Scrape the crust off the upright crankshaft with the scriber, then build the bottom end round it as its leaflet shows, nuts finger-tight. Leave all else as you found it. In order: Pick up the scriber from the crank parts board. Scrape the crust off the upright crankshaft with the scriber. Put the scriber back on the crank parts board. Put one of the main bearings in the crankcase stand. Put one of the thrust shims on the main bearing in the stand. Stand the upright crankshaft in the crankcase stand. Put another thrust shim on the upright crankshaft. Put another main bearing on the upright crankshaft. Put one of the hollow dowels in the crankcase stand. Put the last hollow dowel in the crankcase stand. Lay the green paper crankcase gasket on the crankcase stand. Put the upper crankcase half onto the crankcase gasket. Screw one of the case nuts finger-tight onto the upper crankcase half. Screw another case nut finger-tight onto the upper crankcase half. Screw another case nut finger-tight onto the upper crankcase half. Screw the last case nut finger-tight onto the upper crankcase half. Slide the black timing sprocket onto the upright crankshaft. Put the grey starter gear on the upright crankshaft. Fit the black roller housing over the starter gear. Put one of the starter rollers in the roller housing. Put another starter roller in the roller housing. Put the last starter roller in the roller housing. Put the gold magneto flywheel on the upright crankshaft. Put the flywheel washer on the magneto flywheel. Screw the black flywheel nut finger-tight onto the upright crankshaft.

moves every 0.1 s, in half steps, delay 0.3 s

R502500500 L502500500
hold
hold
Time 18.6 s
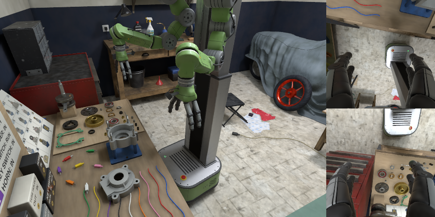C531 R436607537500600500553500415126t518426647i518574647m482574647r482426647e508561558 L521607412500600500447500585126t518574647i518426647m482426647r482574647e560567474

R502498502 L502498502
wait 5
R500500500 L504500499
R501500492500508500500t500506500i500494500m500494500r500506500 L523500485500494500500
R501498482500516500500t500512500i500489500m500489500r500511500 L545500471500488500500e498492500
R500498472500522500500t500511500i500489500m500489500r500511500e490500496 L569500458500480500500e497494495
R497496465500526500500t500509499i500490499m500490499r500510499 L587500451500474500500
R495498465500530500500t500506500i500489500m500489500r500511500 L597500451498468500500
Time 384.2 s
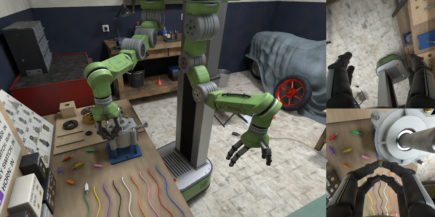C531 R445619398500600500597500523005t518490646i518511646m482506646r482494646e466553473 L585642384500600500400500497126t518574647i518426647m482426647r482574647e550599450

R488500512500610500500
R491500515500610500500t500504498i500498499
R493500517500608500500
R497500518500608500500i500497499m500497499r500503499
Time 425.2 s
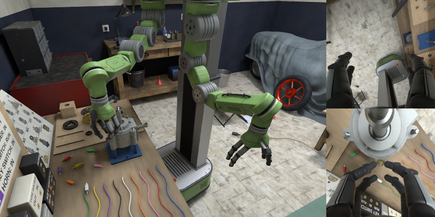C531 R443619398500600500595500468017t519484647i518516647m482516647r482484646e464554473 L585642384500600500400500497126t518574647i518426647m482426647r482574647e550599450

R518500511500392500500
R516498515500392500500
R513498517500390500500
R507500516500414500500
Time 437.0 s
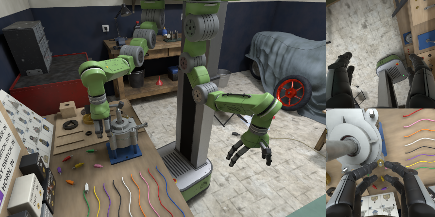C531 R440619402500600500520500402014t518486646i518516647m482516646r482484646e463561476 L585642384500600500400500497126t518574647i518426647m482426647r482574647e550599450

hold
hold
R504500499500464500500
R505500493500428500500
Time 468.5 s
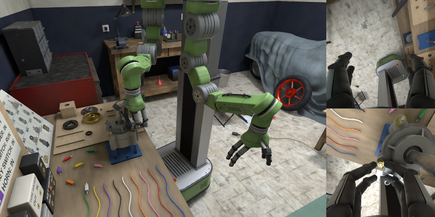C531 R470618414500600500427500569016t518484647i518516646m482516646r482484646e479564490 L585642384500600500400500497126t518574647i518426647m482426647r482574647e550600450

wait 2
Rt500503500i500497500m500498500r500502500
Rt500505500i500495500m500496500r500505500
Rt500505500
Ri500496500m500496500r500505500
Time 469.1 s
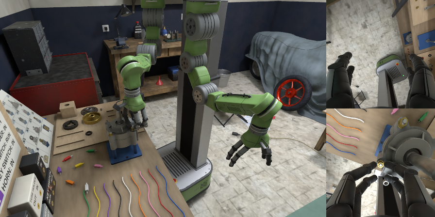C531 R470618413500600500426500568016t518484647i518516646m482516646r482484646e479564490 L585642384500600500400500497126t518574647i518426647m482426647r482574647e550600450

Rt500505498i500493498m500494498r500506498
R499498504498502500500t500515493i500480490m500481491r500520490
R502498502498512500500t500520489i500472484m500474486r500526485
R505498497500548500500t500517492i500477488m500483491r500518491
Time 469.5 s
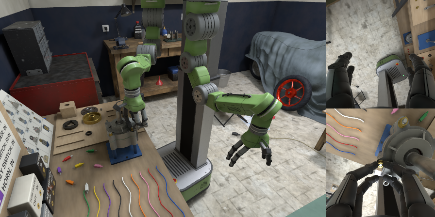C531 R470619413500600500426500568007t518489647i518512647m482512646r482489646e479564490 L585642384500600500400500497126t518574647i518426647m482426647r482574647e550600450

R508498491500584500500t501513494i500480490m500488494r500512494
R508498487500604500500t501512494i500482491m500490495r500510495e503494484 Le500502498
R504498487500608500500t500510495i500484492m500491496r500509495
R501498486498608500500t500510496i500485494m500492497r500508497
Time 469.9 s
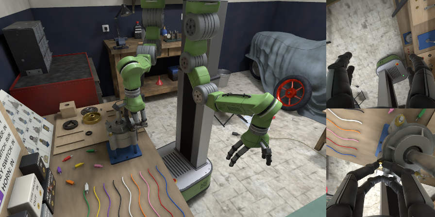C531 R470619413500600500437500578004t518491646i518510646m482505643r482496643e479565490 L585642384500600500400500497126t518574647i518426647m482426647r482574647e550600450

R499498486498608500500t500509496i500486494m500493497r500507497
R496498487500608500500
R492498488500608500500t500509496i500486494m500493497r500507497
R490498490500608500500m500494497r500506497
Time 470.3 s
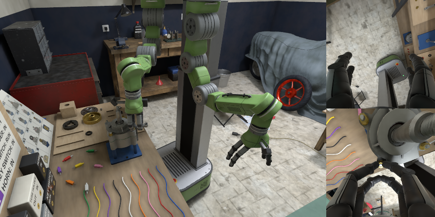C531 R471619410500600500508500600006t518490646i518511647m482506644r482495644e479565486 L585642384500600500400500497126t518574647i518426647m482426647r482574647e550600450

R487498492500608500500
R487498496500608502500m500493497r500507497
R486498497500608502500i500484493
R484498499498608500500
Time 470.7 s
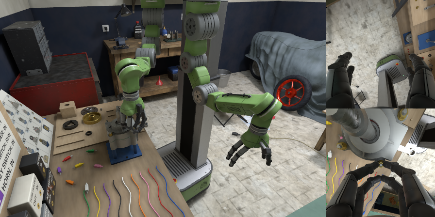C531 R469619407500600500575500566008t518489647i518513647m482507644r482495644e478566483 L585642384500600500400500497126t518574647i518426647m482426647r482574647e550600450

R483498503498608500500
R484498507500608500500
R486498510500600500500
R493498507500564500500i500486494
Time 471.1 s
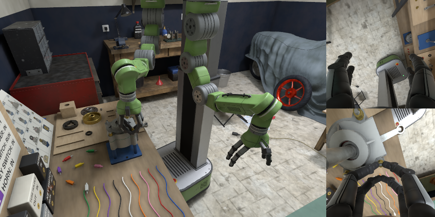C531 R466619406500600500600500494006t518490646i518511646m482506644r482496644e477568481 L585642384500600500400500497126t518574647i518426647m482426647r482574647e550600450

R497498506500526500500
hold
Ri501488495r500506497
Rt500507497i500490496m500496498r500505498
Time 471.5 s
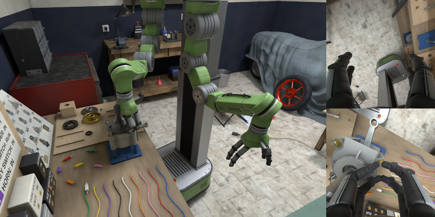C531 R464619407500600500575500434005t518490646i518510646m482506644r482496644e476571482 L585642384500600500400500497126t518574647i518426647m482426647r482574647e550600450

Rt500503499i500496499m500498499r500502499
Rt500499500i500501500m500501500r500499500
Rt500498500i500502500m500501500r500498500
Rt500498500i500502500m500502500r500498500
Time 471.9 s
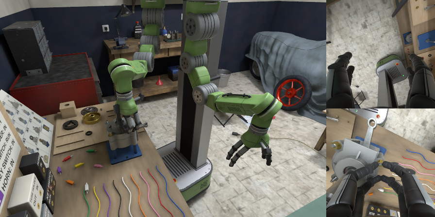C531 R463619407500600500574500432005t518490646i518511646m482506644r482495644e476571482 L585642384500600500400500497126t518574647i518426647m482426647r482574647e550600450

Rt500497500i500503500m500504501r500495501
Rt500497500i500502500m500505501r500494501
Rt500497500m500505501r500494501
Rm500504501
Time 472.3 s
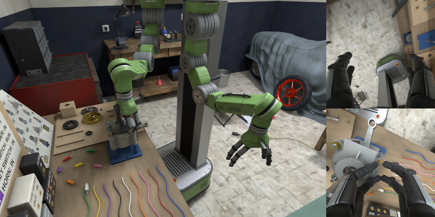C531 R464619407500600500574500433011t518487647i518514647m482508644r482493645e476571482 L585642384500600500400500497126t518574647i518426647m482426647r482574647e550600450

Rm500503501r500497501
R502500502500494500500
R506500499500458500500
R513500496500416500500
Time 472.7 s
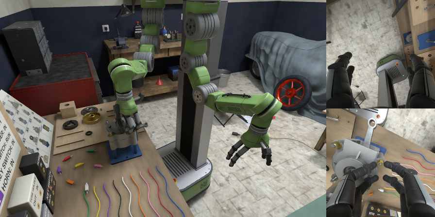C531 R463619407500600500574500433015t518485646i518515647m482513645r482487646e476571482 L585642384500600500400500497126t518574647i518426647m482426647r482574647e550600450

R515498497498394500500m500501500r500499500
R516498499498392500500
R518500501498392500500
R517500505500392500500
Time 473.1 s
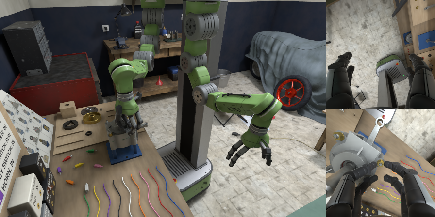C531 R465619406500600500590500457015t518484646i518515647m482515646r482485646e476569481 L585642384500600500400500497126t518574647i518426647m482426647r482574647e550600450

R516500511500390500500
R514498513498390500500
R514498515498392500500
R511498516500392500500
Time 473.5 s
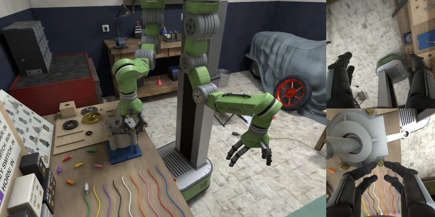C531 R468619406500600500594500533016t518484646i518516647m482515646r482484646e478567482 L585642384500600500400500497126t518574647i518426647m482426647r482574647e550600450

R507498518500392500500
R503498519500390500500
R500498520500390500500
R496498520500392500500
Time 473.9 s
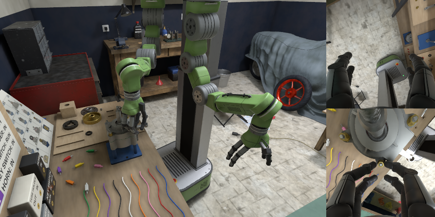C531 R471619408500600500543500590016t518484646i518516647m482515646r482484646e479567484 L585642384500600500400500497126t518574647i518426647m482426647r482574647e550600450

R494500519498392500500
R493498517498398500500
R494500511500434500500
Ri500501500
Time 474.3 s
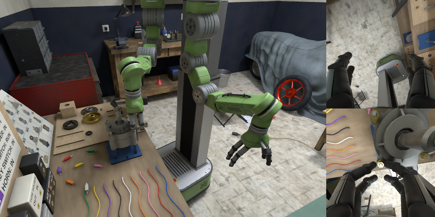C531 R471619412500600500466500594016t518484646i518516647m482515646r482484646e480566488 L585642384500600500400500497126t518574647i518426647m482426647r482574647e550600450

R498502502500496500500
hold
hold
Rt500503500i500498500m500498500r500502500
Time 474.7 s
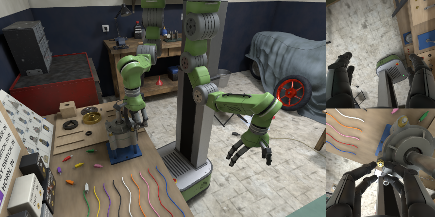C531 R470618414500600500426500568016t518484646i518515646m482515646r482484646e479564490 L585642384500600500400500497126t518574647i518426647m482426647r482574647e550600450

Rt500505500i500496500m500496500r500505500
Rt500505500
Rt500504500i500496500m500496500r500504500
Rt500505498i500494498m500494498r500506498
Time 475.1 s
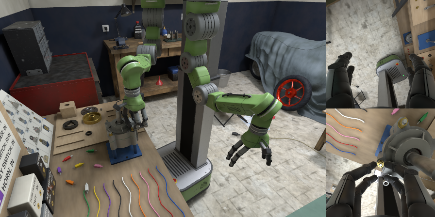C531 R470618413500600499426500567015t518485646i518516646m482515646r482485646e479564490 L585642384500600500400500497126t518574647i518426647m482426647r482574647e550600450

R500500502500504500500t500515493i500480491m500480491r500520490
R502498502500514500500t500522488i500470483m500471483r500529482
R505498497500548500500t500518491i500475486m500479488r500521488
R508498491500584500500t500515492i500480489m500484491r500517491
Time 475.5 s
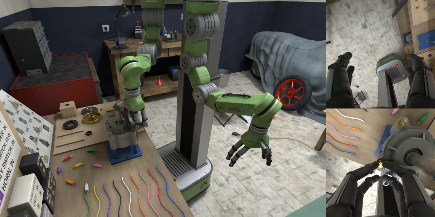C531 R470619413500600499426500567006t518490646i518511646m482510646r482490646e479565490 L585642384500600500400500497126t518574647i518426647m482426647r482574647e550600450

R508498487500604500500t500514494i500482492m500486493r500515493
R506498487500606500500t501513494i500483492m500487494r500514493
R503498486500608500500t501512495m500488495r500513494
R499498486498608500500t500511495i500484493m500489495r500511495
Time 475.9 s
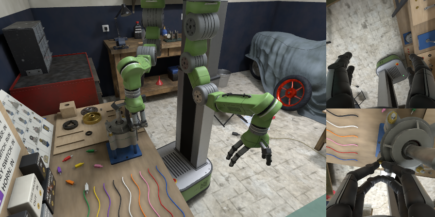C531 R470619412500600500452500588003t518491646i518510645m482505644r482495644e479566489 L585642384500600500400500497126t518574647i518426647m482426647r482574647e550600450

R496498487498608500500t500510495i500485493m500490495r500510495
R492498488500608500500t500509496i500485494m500491496r500509496
R490498490500608500500i500486494m500492496r500508496
R487498492500608500500i500485494
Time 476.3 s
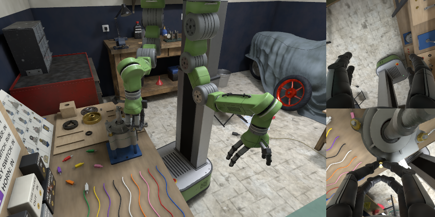C531 R471619409500600500527500596006t519490646i518512646m482506644r482495644e479567485 L585642384500600500400500497126t518574647i518426647m482426647r482574647e550600450

R487498494500608500500
R484498497500608500500
R484498501498608500500
R485498503498608502500
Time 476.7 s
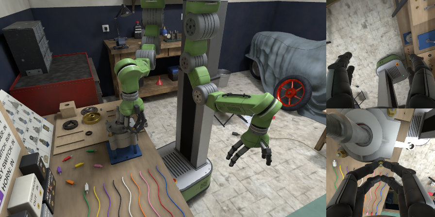C531 R469619406500600500587500550008t519489647i518513647m482506644r482495644e478568482 L585642384500600500400500497126t518574647i518426647m482426647r482574647e550600450

R484498507500608500500m500493497
R486498510500600500500
R493500507500564500500
R497500504500526500500
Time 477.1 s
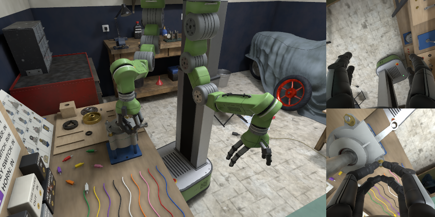C531 R465619406500600500597500474006t519490646i518511646m482505644r482495644e477570482 L585642384500600500400500497126t518574647i518426647m482426647r482574647e550600450

Rt500512495m500491496r500509496
hold
Rt500509496i500489495m500493497r500507497
Rt500503499i500496499m500498499r500503499
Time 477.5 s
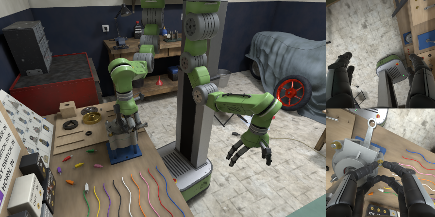C531 R464619407500600500573500432008t519488647i518512646m482506644r482495644e476572482 L585642384500600500400500497126t518574647i518426647m482426647r482574647e550600450

Rt500499500i500501500m500501500r500499500
Rt500497500i500503500m500503500r500497500
Rt500497500i500504500m500503500r500496500
Rt500497500i500504500m500505501r500494501
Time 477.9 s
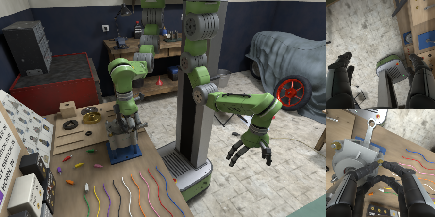C531 R464619407500600500573500432006t519489647i518511646m482505644r482495644e476572482 L585642384500600500400500497126t518574647i518426647m482426647r482574647e550600450

Ri500502500m500505501r500494501
Rm500505501r500495501
R502500502500492500500r500497501
R506500499500456500500m500502501r500498501
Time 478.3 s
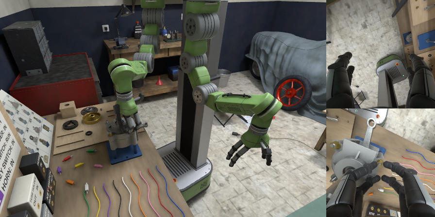C531 R464619407500600500574499432013t519486647i518515646m482510645r482491645e476572482 L585642384500600500400500497126t518574647i518426647m482426647r482574647e550600450

R511500498500418500500m500502501
R515500497500396500500r500499501
R518500499498390500500
R520500504498390500500r500499500
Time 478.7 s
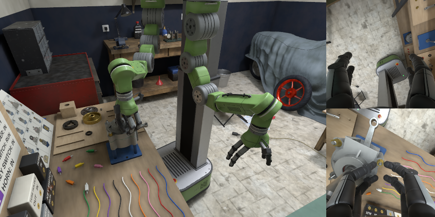C531 R464619406500600500581500442016t519484647i518515646m482514646r482486646e476571481 L585642384500600500400500497126t518574647i518426647m482426647r482574647e550600450

R517500507498392500500
R517500509500392500500
R514500513500390500500
R514498515498390500500
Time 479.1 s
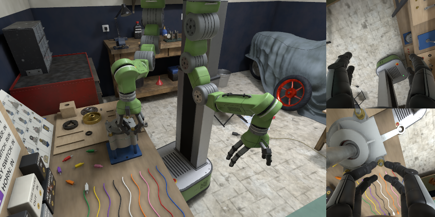C531 R467619406500600500599500515016t519484647i518516646m482515646r482485647e477569481 L585642384500600500400500497126t518574647i518426647m482426647r482574647e550600450

R511498516498392500500
R507498518500392500500
R503498519500390500500
R500498520500390500500
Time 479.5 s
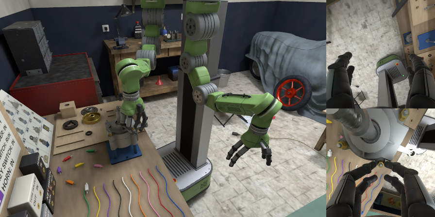C531 R470619408500600500559500580016t519484647i518516646m482515646r482484646e479569484 L585642384500600500400500497126t518574647i518426647m482426647r482574647e550600450

R496498520500392500500
R495498517500392500500
R493498515500398500500
R494498511500434500500
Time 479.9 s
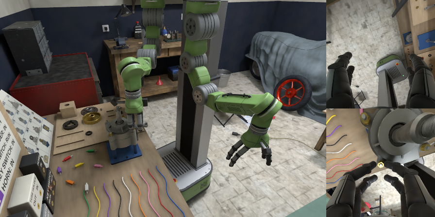C531 R471619411500600500485500599016t519484647i518516646m482515646r482484646e480568487 L585642384500600500400500497126t518574647i518426647m482426647r482574647e550600450

hold
R498500502500496500500
Ri500501501
hold
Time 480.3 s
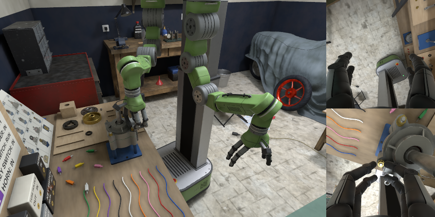C531 R470618414500600500427500569016t519484647i518515646m482515646r482484646e479566490 L585642384500600500400500497126t518574647i518426647m482426647r482574647e550600450

Rt500503499i500498500m500498500r500502500
Rt500506500i500495500m500496500r500504500
Rm500495500r500504500
Rt500504500i500495500m500496500r500504500
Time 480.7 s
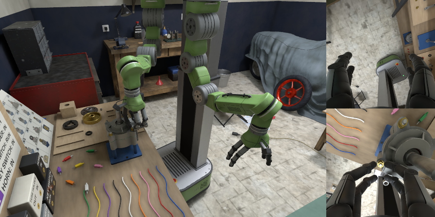C531 R470618413500600500426500567016t519484647i518516647m482515646r482484646e479566490 L585642384500600500400500497126t518574647i518426647m482426647r482574647e550600450

Rt500509496i500487495m500487495r500513495
Rt500518491i500475487m500476487r500525487
Rt500518491i500474486m500477488r500523488
R501498504500504500500t500515493i500479489m500484492r500516492
